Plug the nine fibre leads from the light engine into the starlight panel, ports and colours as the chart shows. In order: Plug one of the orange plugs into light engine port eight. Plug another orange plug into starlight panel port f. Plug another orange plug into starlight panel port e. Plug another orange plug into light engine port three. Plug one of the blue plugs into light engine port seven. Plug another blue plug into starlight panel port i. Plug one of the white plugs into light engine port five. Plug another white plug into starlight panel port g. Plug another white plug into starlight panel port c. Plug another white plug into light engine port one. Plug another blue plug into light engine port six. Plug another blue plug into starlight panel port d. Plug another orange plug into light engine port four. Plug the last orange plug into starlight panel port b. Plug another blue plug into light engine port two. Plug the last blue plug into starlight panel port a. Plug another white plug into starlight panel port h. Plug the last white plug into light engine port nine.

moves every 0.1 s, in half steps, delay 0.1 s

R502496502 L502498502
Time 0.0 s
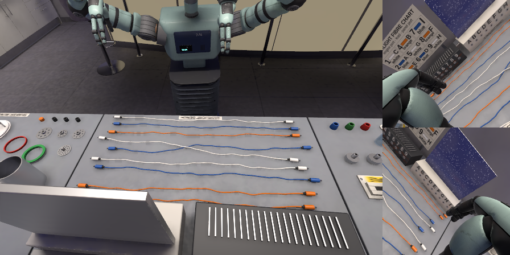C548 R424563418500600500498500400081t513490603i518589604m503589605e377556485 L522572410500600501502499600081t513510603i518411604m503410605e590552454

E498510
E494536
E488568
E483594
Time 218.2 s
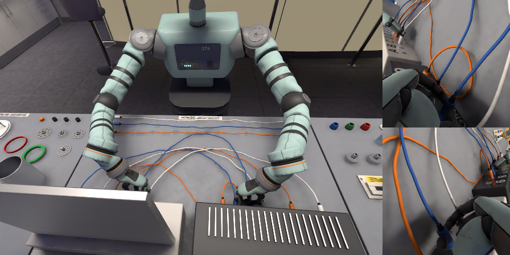C548 R446647310480590462598519493003t514527590i516549592m505538553e408618393 L534646301515593466598481492002t515472590i515452592m506462553e583613375

Lt501488494i502512493m500500499
Lt501493497i501507496
L498498502t501492497i501508496
hold
L498500500t501491496i501508495
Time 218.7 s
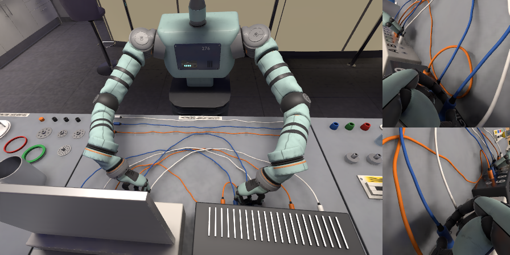C548 R446647310480590462598519493003t514527590i516549592m505538553e408618393 L534646302515593466598481492003t515473591i515452592m506462552e583613375

L498500496t501489495i502510494m500500501
Lt502487494i503511493
L498498496t502486493i503513492
Lt502484492i503514491
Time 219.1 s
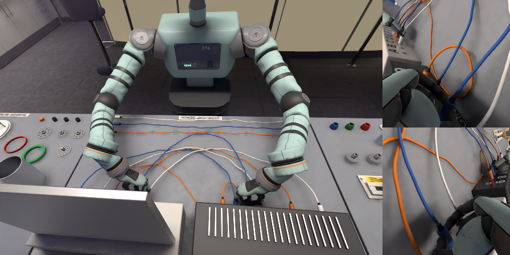C548 R446646311480590462598519493003t514527590i516549592m505538553e408618393 L534646301515593466598481492003t515473590i515452592m506462553e582613375

L499500494
L499500494
L499498494
hold
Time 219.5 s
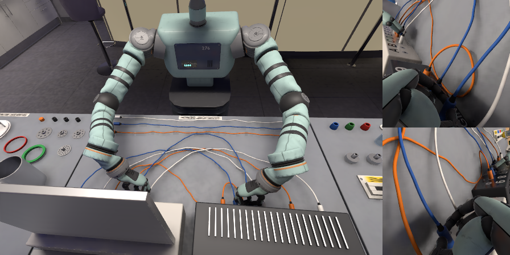C548 R446646311480590462598519493003t514527590i516549592m505538553e408618393 L534646301515593466598481492002t516472590i516452592m506462553e582612375

L497500492
hold
L497500492
L497500492
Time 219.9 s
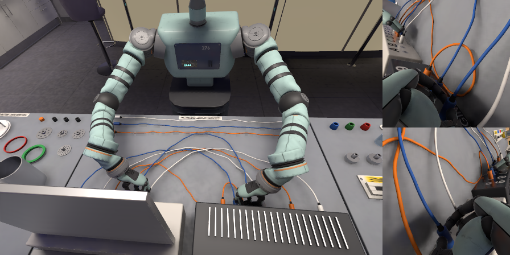C548 R446646311480590462598519493003t514527590i516549592m505538553e409618393 L534646300515593465598481492002t516472590i516452592m506462553e581612374

L497502492
L497502492
L497500492
L497500492
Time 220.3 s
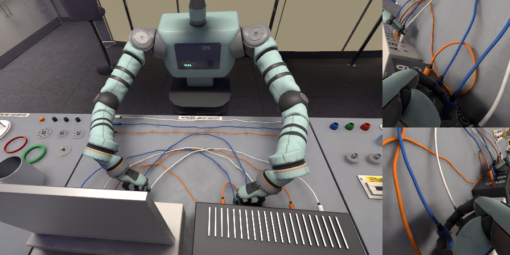C548 R446646311480590461598519493003t514527590i516549592m505538553e409618393 L534646299515593465598482492002t516472590i516452592m506462553e580612374

L498498500500500500500
L498500500
L498500498500498498500
hold
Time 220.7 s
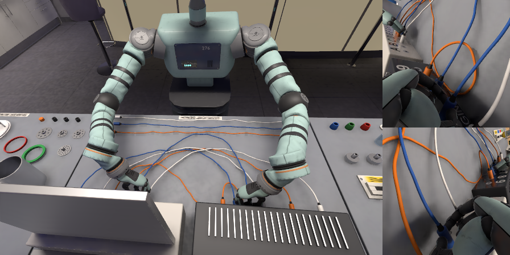C548 R446647310480590462598519493003t514527590i516549592m505538553e409618393 L534646299514593465598482491002t516472590i516452592m506462553e581612374

hold
hold
L498500502
L499500506
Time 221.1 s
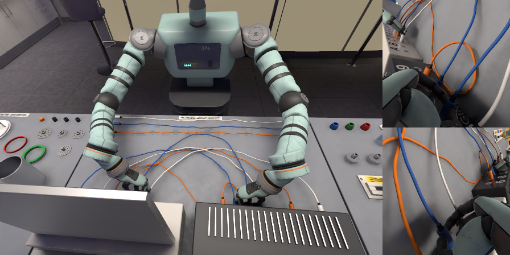C548 R446647310480590462598519493003t514527590i516549592m505538553e408618393 L534646299514593465598482492002t516472590i516452592m506462553e581612374

L499500508
L499500508
L499498508
hold
